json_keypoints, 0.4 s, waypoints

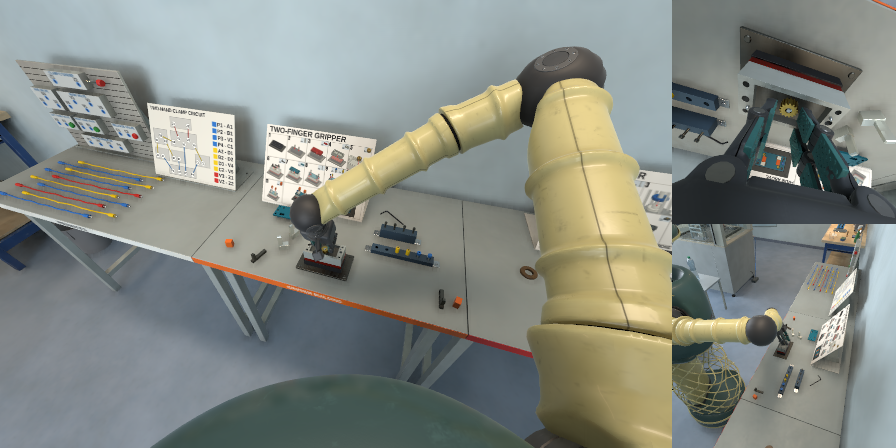R 659 -33 91, 39 -17 -90, 39 92 -1, 29. Base. Head -6 45. Camera 131 -9 705, 70 -7 -71, -11 -99 0
{"arm": {"points": [612.2, -12.7, 199.9, 649.6, -56.1, 91.6, 668.6, -10.5, 91.2]}, "base": [0.0, 0.0, 0.000], "head": [-0.106, 0.790]}

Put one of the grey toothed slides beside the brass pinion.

{"arm": {"points": [619.3, 5.5, 228.4, 652.3, -37.5, 118.6, 672.6, 7.5, 118.1]}, "base": [0.1, 0.0, 0.000]}
